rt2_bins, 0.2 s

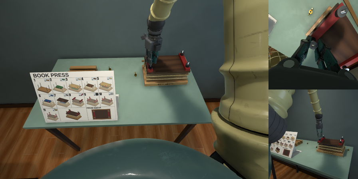R 713 -279 209, 0 -1 -100, 26 -97 1, 22. Head -14 52. Camera 124 -19 722, 60 -15 -78, -25 -97 0

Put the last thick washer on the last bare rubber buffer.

0 128 129 127 128 128 128 255 128 128
